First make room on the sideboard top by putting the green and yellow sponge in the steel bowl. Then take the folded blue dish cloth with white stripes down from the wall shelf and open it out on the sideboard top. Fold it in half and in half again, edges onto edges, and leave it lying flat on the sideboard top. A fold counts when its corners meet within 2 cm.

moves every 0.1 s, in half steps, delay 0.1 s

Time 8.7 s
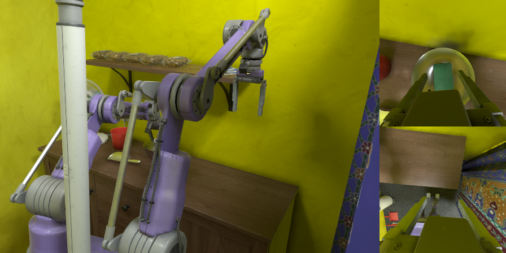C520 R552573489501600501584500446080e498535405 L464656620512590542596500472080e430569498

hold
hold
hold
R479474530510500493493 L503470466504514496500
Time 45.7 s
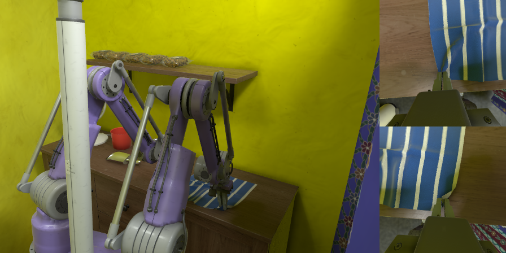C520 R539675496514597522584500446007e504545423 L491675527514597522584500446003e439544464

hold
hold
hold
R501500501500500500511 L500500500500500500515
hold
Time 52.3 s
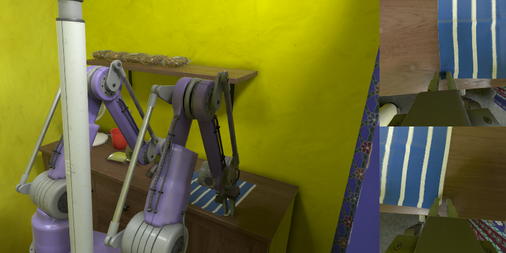C520 R545677487514597522584500446018e506544421 L481677529514597522584499446018e436544466

R513500482 L482500504
R514486486500500500503 L482488507501500501503
R516464493 L487464513
R517458511496482499505 L504458521499518504505
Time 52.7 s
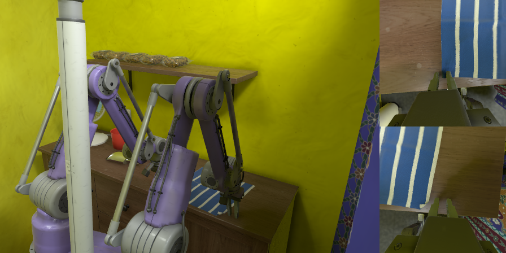C520 R548673485514597522584500446021e506542417 L478673531514597522584500446021e433542464

R520472537492450497500 L530472530497552508500
R523484559486426497500 L548484539497574514500
R524488564483418497500 L552488541496580516500
R521488561486418497504 L552488538497582514505
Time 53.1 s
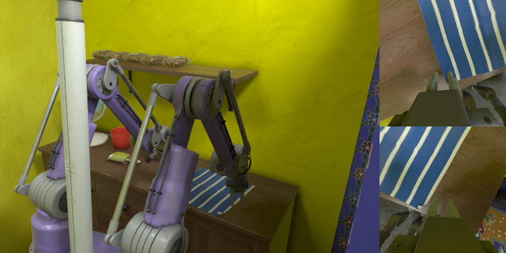C520 R553668495506598517600495492023e508544420 L486668538513598512549504413023e435545467

R520486559486418497500 L550486538497582514500
R521486558486418497503 L548486539497582514500
R524486561486418497500 L550486541497582514500
R526486559486418497500 L550486541497582514504
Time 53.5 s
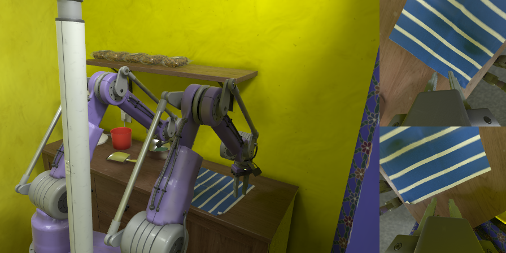C520 R557665508500600508585496553030e513552429 L497665547507600503488504401028e442552475

R524486558487418496500 L547486541497582514500
R517490545490438496500 L534490531499564510500
R509496520494470497500 L517496514499530504500
R501498504500492500503
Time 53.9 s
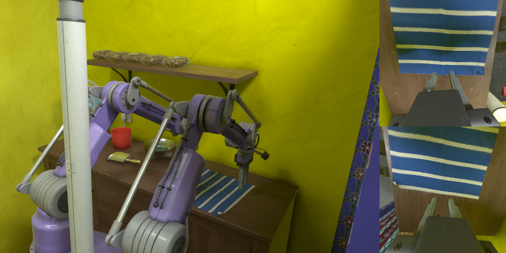C520 R561663518500600499554500584030e515559436 L505663554500600499446499416032e448559480

hold
hold
hold
hold
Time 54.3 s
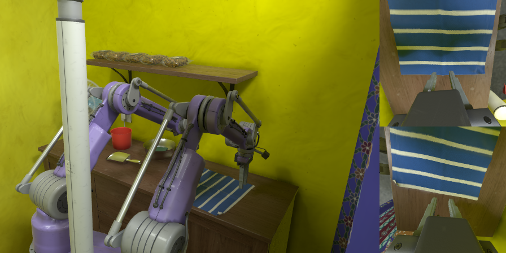C520 R561663518500600500554500584030e515559436 L505663554500600499446499416032e448559480

hold
hold
hold
hold
R477508486496514496494 L497508503500502500500
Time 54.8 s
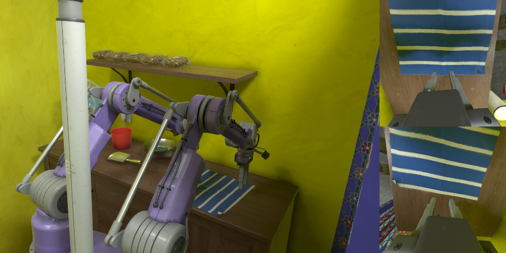C520 R561663518500600500554500584033e515558436 L505663553500600500446500416032e448559480

R455514472493528493489 L496516504500504500500
R445514465491532494500 L493520504500504500500
R446514463491532494495 L494520503501504499500
R446516466491532494500 L496520504501504499500
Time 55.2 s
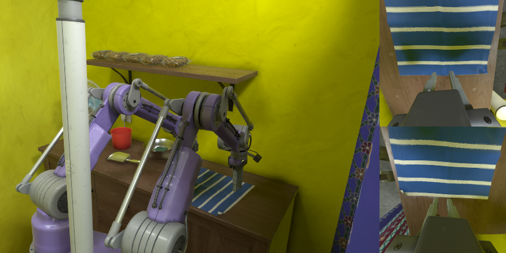C520 R552666511504600495569501572017e510554434 L504667554500600500444500417032e448560481

R448516468491532494495 L496520504500504500500
R448516468491530494500 L494518506500504500500
R446516466491530494497 L494518506500504500500
R445516465491532494500 L494520503500504500500
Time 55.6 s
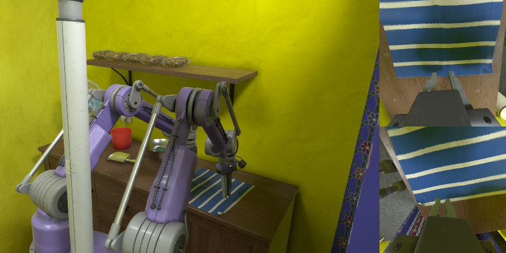C520 R540669504507599488584501554008e505552434 L503671555500600500442500419032e448562483

R448516468491530494500 L494520503501504501500
R460518469493524496500 L496520504
R476522470494518497500 L497520503500502500500
R491524477 L499518501
